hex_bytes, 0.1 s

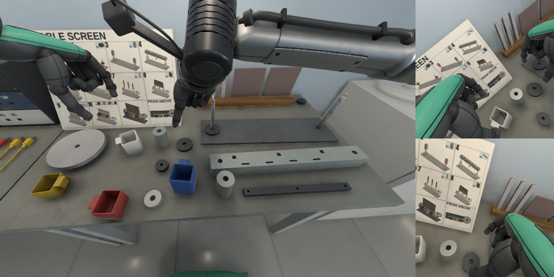R -67 211 284, -36 93 4, 13 0 99, 44, tips 15 6 125, 15 87 126, 6 43 75, -10 40 66, -21 39 60. L -221 160 248, 14 99 -2, -17 1 -99, 43, tips 15 -7 124, 15 -87 125, 6 -43 74, -10 -41 66, -21 -39 60. Base. Head 0 26. Camera 353, 0 74 67, 100 0 0

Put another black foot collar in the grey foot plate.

7C28018B380080080089A8008008008008008008008008008008008008008008008008008008008008008DD800800800800800800800800800800800800800800800800800800800800
